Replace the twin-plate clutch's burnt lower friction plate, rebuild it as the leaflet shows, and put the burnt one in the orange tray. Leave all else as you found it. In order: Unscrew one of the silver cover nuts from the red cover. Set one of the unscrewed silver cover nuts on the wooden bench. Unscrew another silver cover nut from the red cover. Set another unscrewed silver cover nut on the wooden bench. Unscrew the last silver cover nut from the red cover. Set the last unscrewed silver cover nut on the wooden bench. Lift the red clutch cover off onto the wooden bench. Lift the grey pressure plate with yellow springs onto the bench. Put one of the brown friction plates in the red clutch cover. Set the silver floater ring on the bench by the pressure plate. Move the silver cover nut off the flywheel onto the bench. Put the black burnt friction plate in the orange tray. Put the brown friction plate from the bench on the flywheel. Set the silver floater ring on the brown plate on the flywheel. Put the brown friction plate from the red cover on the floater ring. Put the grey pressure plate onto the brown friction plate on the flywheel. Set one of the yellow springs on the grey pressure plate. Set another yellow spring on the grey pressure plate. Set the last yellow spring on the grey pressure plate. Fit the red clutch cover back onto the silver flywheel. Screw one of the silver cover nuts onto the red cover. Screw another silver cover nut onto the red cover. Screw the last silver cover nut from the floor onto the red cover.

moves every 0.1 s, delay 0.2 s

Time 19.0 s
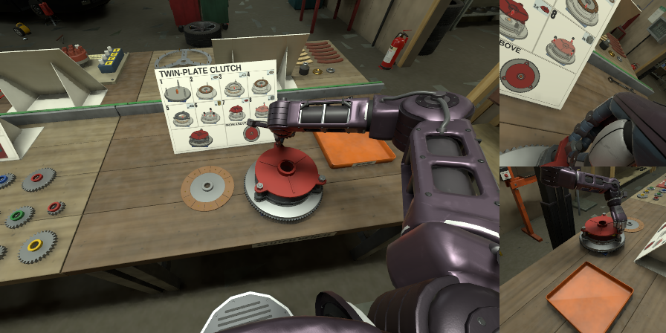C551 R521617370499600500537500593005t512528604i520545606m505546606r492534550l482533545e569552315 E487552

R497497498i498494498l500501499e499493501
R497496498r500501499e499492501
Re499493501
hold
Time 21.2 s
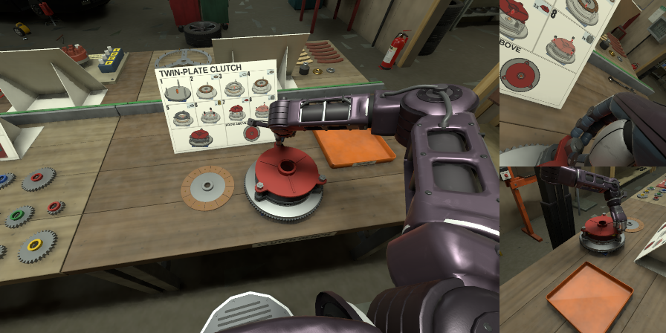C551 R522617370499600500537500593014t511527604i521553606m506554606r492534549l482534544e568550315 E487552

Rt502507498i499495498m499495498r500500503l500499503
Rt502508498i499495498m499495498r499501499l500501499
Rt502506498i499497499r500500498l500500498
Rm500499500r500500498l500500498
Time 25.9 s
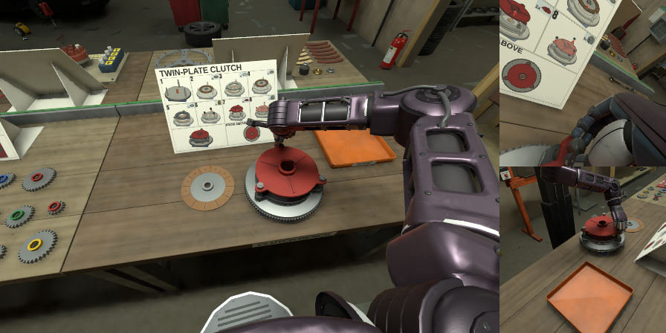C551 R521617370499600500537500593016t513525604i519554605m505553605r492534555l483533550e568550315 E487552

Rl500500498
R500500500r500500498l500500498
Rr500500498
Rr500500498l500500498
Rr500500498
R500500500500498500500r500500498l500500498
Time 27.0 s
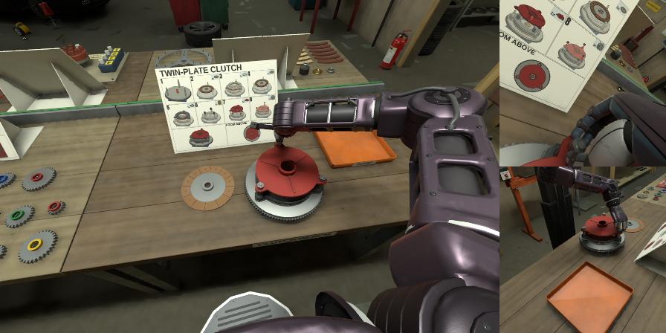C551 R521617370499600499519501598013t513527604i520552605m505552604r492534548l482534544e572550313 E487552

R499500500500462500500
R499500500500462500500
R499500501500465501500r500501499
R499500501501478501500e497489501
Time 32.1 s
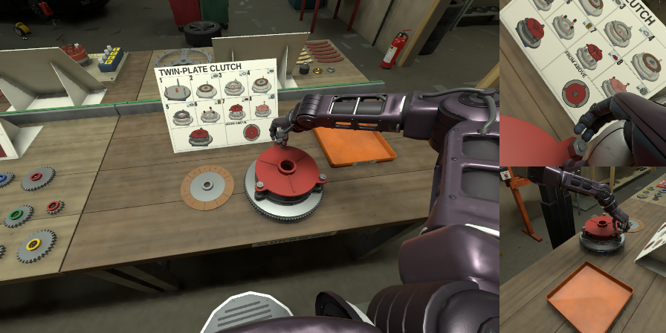C551 R521616370500600499464501593029t512518604i520560605m505560605r492534555l482533550e578548309 E487552

R499499500500552500500
R499500499500552499500
R499500498500552499500
R500500498499551499500e438458518
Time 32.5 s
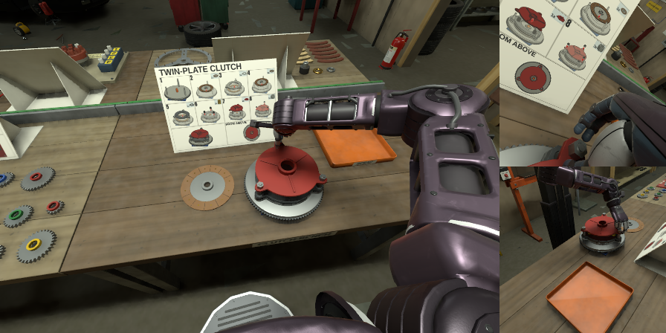C551 R521616370498600500542501591029t512518604i520560605m505560605r492534555l482533550e565550316 E487552

R501498500500550498500e437462512
R499498500500534499500e457482506
R499498500500515499500
hold
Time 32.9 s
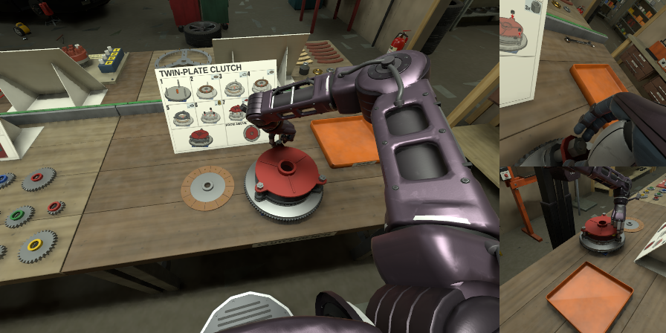C551 R521617370499600501590500544029t512518604i520560605m505560605r492533555l482533550e544538322 E487552

hold
hold
hold
hold
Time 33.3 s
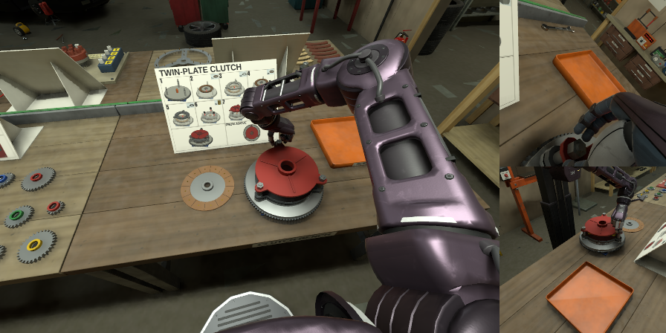C551 R521616370500600501593500538029t512518604i520560605m505560605r492533555l482533550e543538322 E487552

R499500498
R499500498
hold
hold
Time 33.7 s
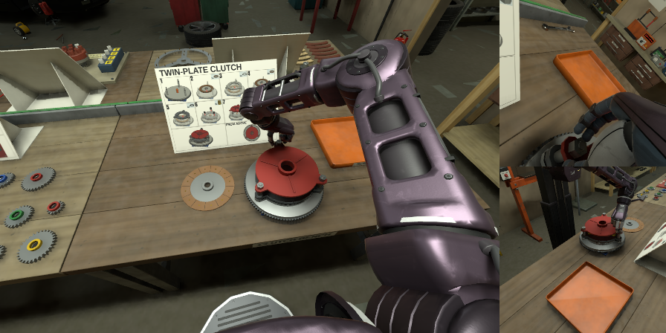C551 R521617370500600501592500538029t512518604i520560605m505560605r492533555l482533550e543538322 E487552

Rt500509500i500491500m500495500
hold
Rt500504500i500496500m500495500
Rt500503500i500498500m500500499
Rt500501500m500498499
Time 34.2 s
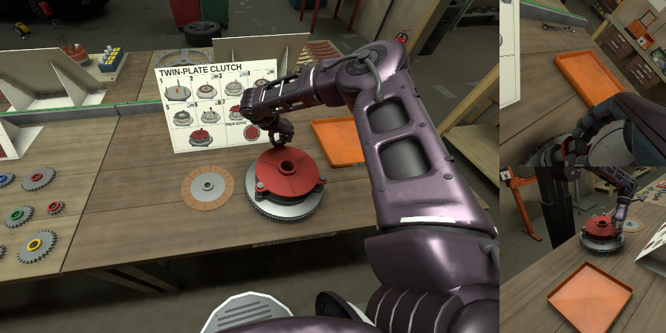C551 R521617370500600501592500538017t512525604i520553605m505557606r492533555l482533550e543538322 E487552

Rt501506498i500497499m500496498r500500498l500500498
Rt501507498i499496499m500495499r500500497
Rt501505498
Rt500502500r500500498l501500498
Rr500500498
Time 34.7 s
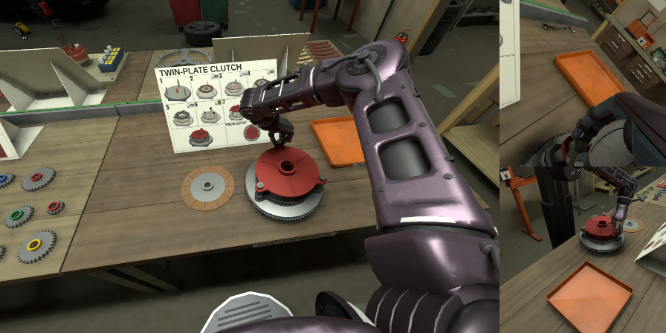C551 R521617370500600501592500538012t513528604i520551605m505554605r492533553l482533548e543538322 E487552

Rt500503499r500500498l500500498
Rt500504499i500498500r500501498
Rl500501499
Ri500498499r500501499l500501499
Rt500505499i500497499m500496499r500501499
Rl500501499
Rr500501499
hold
Rr500501499l500500499
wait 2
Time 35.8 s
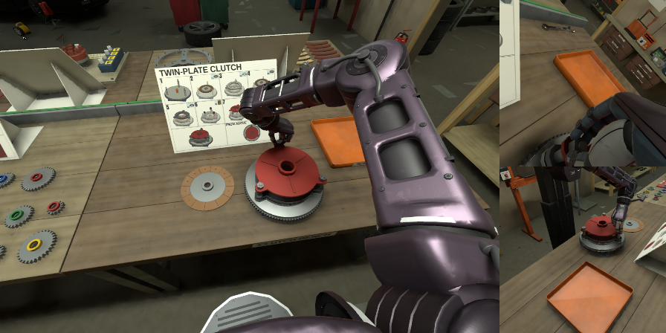C551 R521617370500600501592500538012t513528604i520550605m505554605r492536549l482535544e543538322 E487552

R500499499500483500500e509490497
R500499499500465500500e520484494
R500499498500456500500t501506498i499497499e531488492
R500499498500456500500t500508498m500496499r499500499e542503491
R499500498500456501500e550516489
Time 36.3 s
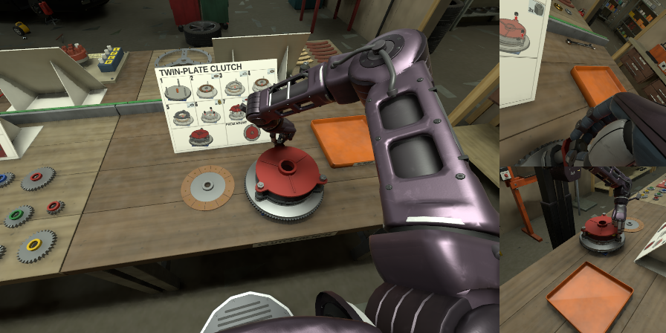C551 R521616370500600500571500571011t514528604i520550605m505553605r492536548l482534544e550533320 E487552

R500500499500456501500t499507498l500501499e553524485
R500499499500455500500r500500499e547524483
R501499500501456500500e539517482
R501499500501456500500e528508485
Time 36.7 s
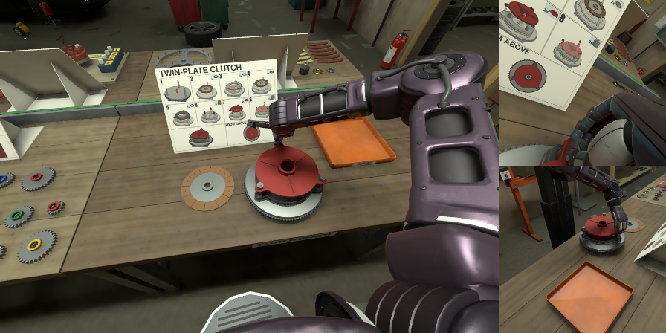C551 R520616370499600499516501599010t514528604i520550605m505553605r491536547l482535543e568541315 E487552

R500500500500457500500e522506487
R500500500500460501500e513503492
R500500500500464501500t497507498e506499496
R500500501500467500500e503503498
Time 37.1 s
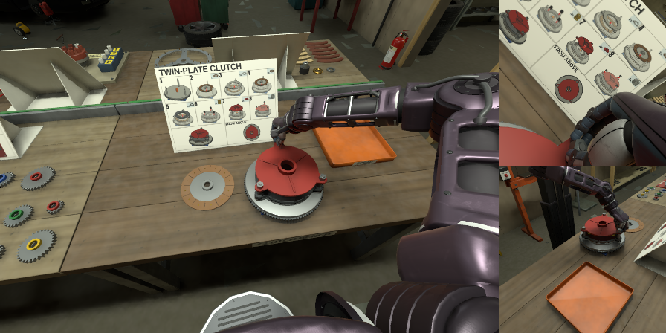C551 R520616369500600499457501590010t514528604i520549605m505552605r491536547l482535543e577543310 E487552

R500500502500469500500e505516498
R500500502500469501500
R500500502500465501500i500499500
R500500501500461501500
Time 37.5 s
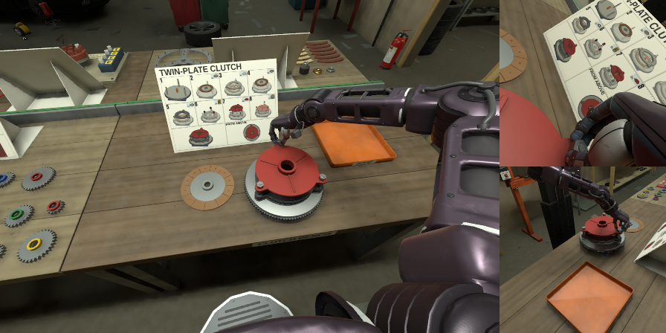C551 R521617370500600499422501562011t514527604i519549604m505552605r491536547l482535543e579549309 E487552

R499500501500457501500
R499500501500456501500t496506498i500499500m500498499l500500501
R498500501500457501500t496505498r500500501
R498500501500460500500i500499500m500499499l501499501
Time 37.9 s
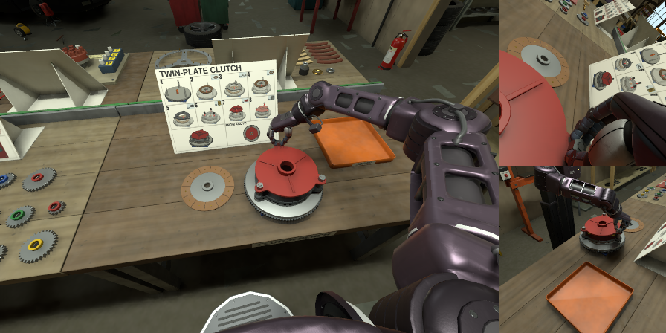C551 R521617370501600499401501516011t514527604i520549605m505552605r491536547l482535543e575556311 E487552

R497501501499465500500t496504499i500499500r500499501l501499501e454499518
R497500501499478500500t496507498m500498499e467495513
Rt501508498i499497499m500497499e485497505
R499499499i499496499r500501499l500500499
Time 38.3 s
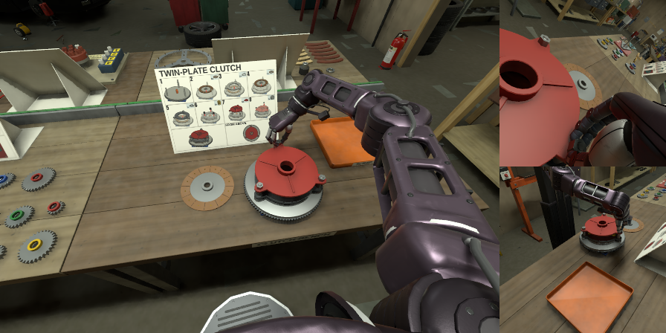C551 R521616370500600499407500463010t512528604i520549605m506551604r491535548l482534544e557557319 E487552

Rt501506498
Rt499502500i500498500m500500501r500500501l500500501
Rt500501500i500499500m500500501r500500501l500500501
Rt500501500i500501500m500501500
Rt500499499i500503499m500502499
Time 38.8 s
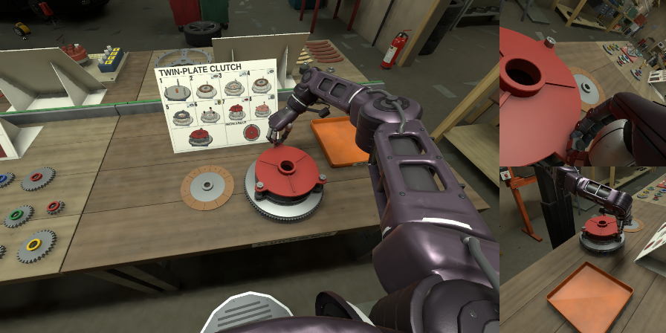C551 R521616370500600499408500462009t513528604i520549606m506551605r492536548l482534544e556557320 E487552

Rt500496500i500505500m500505500
Rt500492500i500511500m500508500r500499501l500500501
Rt500491500m500506501l500500502
Rt500495500m500504501r500498503l501499504
Ri500502500r500498503
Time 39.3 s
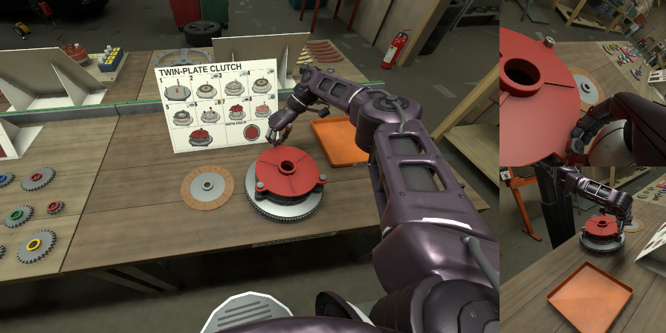C551 R521616370500600499407500462022t513522604i520557605m506557604r492535549l482534545e556557319 E487552

Rr500498503l501499502
Rr500500502l500500501
Ri500499500r500500502l500500502
hold
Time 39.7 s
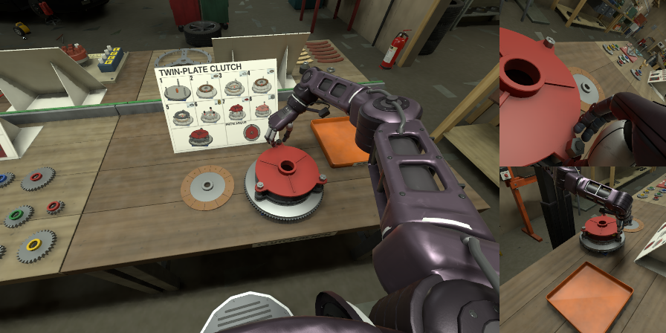C551 R521616370500600499407500462029t513519604i520561605m506559605r492533553l482533549e556557319 E487552

Rr500500502
hold
Rr500501501
R499500499501504500500
R499499499501521500500
R500499498500538500500
R500499498500547500500e546487480
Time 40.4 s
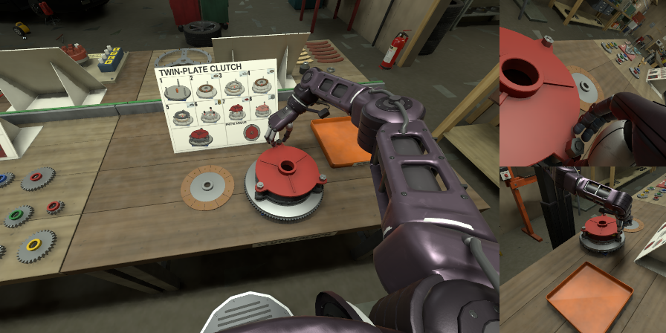C551 R521616370500600499406500467028t513519604i520559605m506559605r492534555l482533550e557557319 E487552

R500499498500548500500e537481481
R499498498500546500500m500501500e526476487
R498499499501543500500e513470491
R498499499501537501500
